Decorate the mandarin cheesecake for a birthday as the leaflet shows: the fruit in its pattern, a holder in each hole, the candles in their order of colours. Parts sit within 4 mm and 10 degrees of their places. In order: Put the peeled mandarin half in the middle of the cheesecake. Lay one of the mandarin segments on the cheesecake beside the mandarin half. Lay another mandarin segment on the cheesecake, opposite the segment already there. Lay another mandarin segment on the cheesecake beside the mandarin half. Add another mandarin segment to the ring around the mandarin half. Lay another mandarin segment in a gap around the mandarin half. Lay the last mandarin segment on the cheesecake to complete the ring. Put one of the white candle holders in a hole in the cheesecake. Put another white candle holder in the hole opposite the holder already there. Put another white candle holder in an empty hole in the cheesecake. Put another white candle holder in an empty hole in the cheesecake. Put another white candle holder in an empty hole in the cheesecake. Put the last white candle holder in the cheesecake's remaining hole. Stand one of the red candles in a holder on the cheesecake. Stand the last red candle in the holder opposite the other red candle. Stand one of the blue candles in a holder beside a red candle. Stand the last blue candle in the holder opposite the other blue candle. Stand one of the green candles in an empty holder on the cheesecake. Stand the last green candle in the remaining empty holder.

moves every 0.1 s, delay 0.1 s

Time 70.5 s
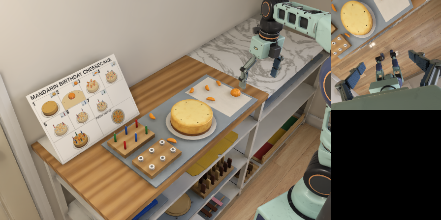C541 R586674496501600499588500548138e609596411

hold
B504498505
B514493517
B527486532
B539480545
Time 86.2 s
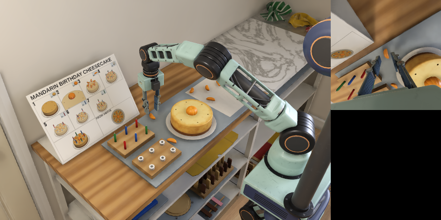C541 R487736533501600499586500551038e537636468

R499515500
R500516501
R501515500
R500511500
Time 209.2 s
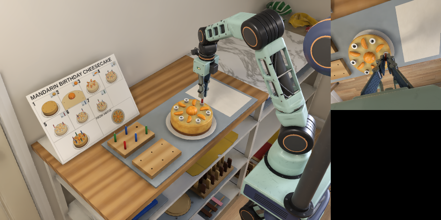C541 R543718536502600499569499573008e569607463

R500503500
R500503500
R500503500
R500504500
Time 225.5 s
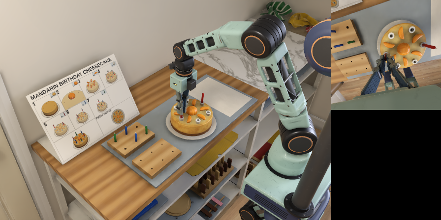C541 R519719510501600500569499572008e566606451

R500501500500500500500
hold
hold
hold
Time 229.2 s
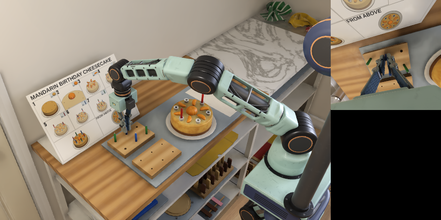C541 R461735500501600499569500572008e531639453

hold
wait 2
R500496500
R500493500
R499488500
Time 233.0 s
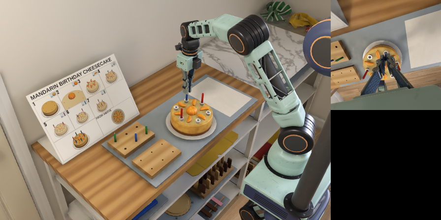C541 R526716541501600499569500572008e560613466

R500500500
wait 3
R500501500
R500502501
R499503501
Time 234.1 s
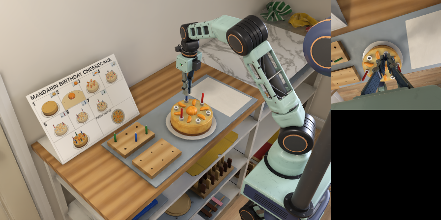C541 R526717541501600499569500572008e559614467

hold
hold
hold
R500502499
R500504499
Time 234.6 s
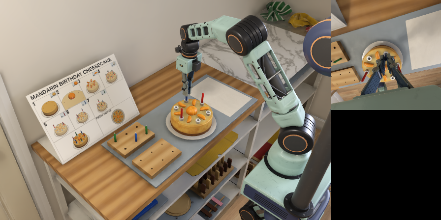C541 R526718541501600499569500572008e559614467

R500504500
R500504500
R500504500
R500505500
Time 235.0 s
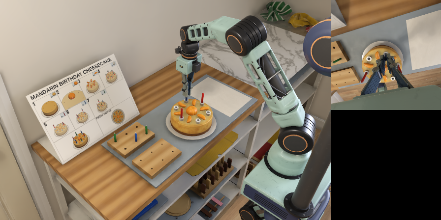C541 R526719540501600499569500572008e559614467

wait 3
R500503500
R500502500500500500515
hold
R500501500
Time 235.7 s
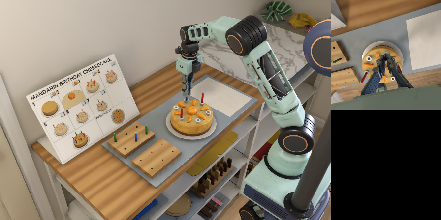C541 R526719540501600499569500572009e559614467

hold
hold
hold
R500494500
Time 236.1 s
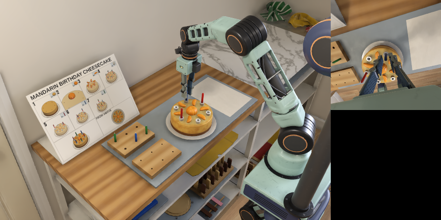C541 R526720540501600499569500572023e559614467

R500487500
R500478500
R498472498
R491469490
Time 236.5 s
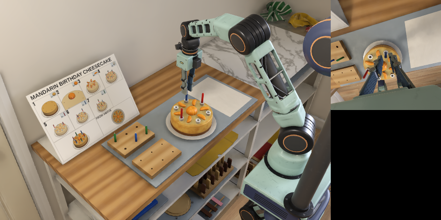C541 R526713540501600499569500572023e561612466

R483472481
R475486475
R469501471
R466509468e487504485
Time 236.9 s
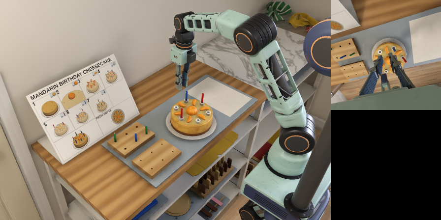C541 R518704532501600500569500572023e563609461

R465510467
R464510466
R464510466
R465509467
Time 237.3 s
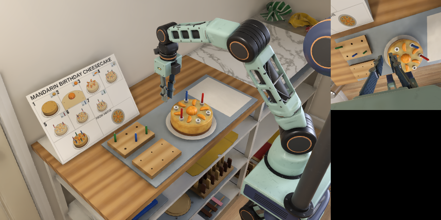C541 R502708517501600500569499572023e558611454

R466508468
R467509468
R466509468
R466509468e482513487
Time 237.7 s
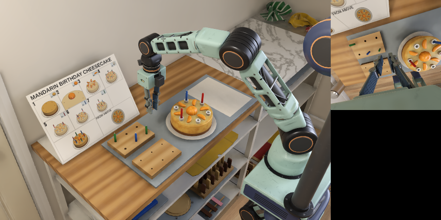C541 R487712503502600499569499572023e552615450

R467510470
R473516476
R480522483
R488526490
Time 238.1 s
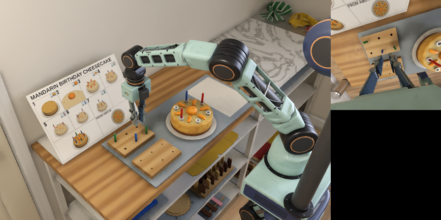C541 R474718492502600499569499572023e544621445

R495528495
R499526500
R500523501
R501518500
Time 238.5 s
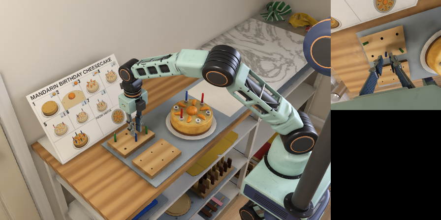C541 R472729490501600499569500572023e540625445

R501514500
R501509501
R500506501
R500503500
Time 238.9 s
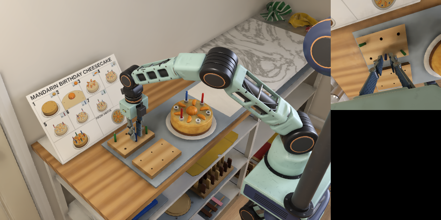C541 R472735490501600499569500572023e538627445

hold
hold
hold
R500500500500500500477
hold
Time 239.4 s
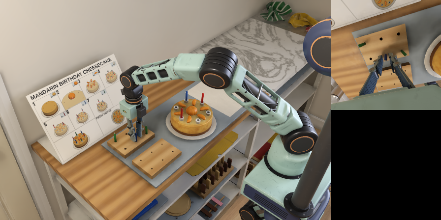C541 R472736490501600499569500572023e538628445

hold
hold
hold
hold
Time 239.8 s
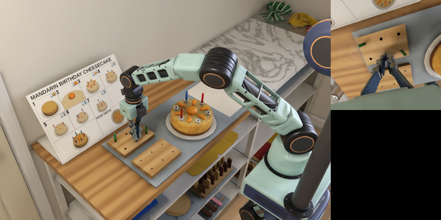C541 R472736490501600499569500572008e538628445

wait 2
R500496500
R500492500
R500487500
R500482500
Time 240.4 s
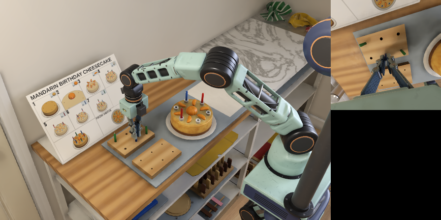C541 R472733490501600499569500572008e538627445

R500477500
R500473501
R500467501e507493497
R501463501
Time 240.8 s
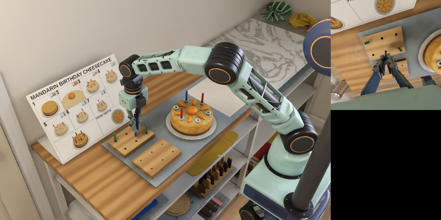C541 R472722490501600499569500572008e541624445

R507462501
R516465503
R530478505
R541491506
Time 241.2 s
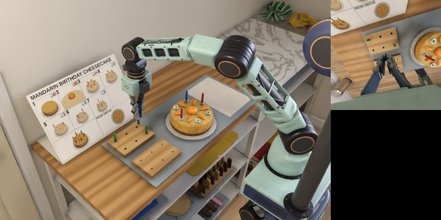C541 R477707491500600499569500572008e548618444

R546497506
R544498505
R544500505
R545500506
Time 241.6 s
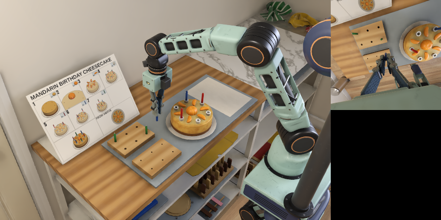C541 R496706493500600499569500572008e561608443

R543499508
R542499509
R539500511
R537500512
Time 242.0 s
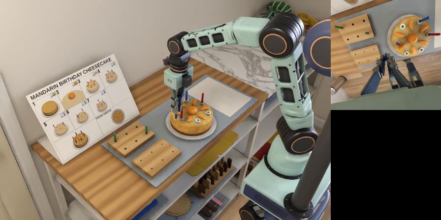C541 R515705497500600499569500572008e575601444

R532499513
R529500514
R525502512
R522505511
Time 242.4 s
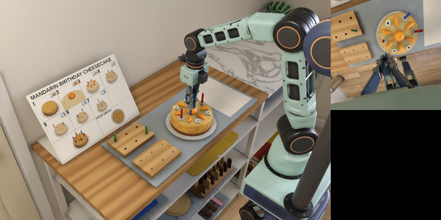C541 R529705502501600499569500572008e585598446

R517510509500500499500
R513514507e494501500
R508515504e491501500
R503514502
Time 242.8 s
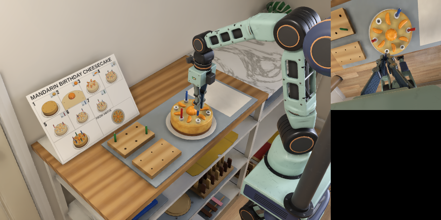C541 R536710506501600499569500572008e586598447

R501512501
R500510501
R500507500
R500505500
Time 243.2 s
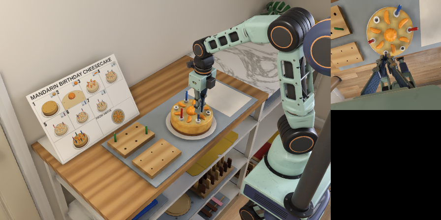C541 R537715506502600499569500572008e582599447

hold
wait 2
R500501500
R501502500
R501504500
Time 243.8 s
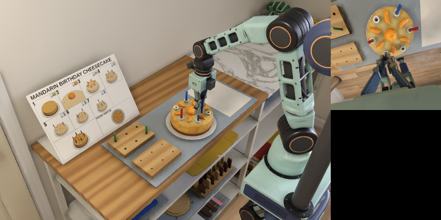C541 R537716506501600499569500572008e581599448

R500504500
R499504500
R500504500
hold
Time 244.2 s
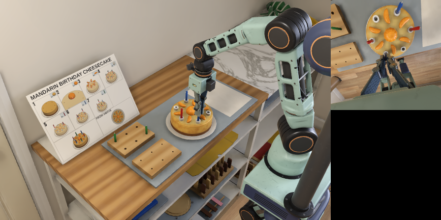C541 R537718506502600499569500572008e580599448

hold
R500500500
hold
hold
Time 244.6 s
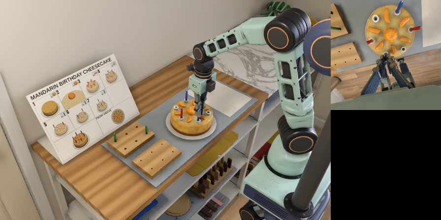C541 R537718506501600499569500572008e580600448

R500502500
R500504499
R500504499
R500504500
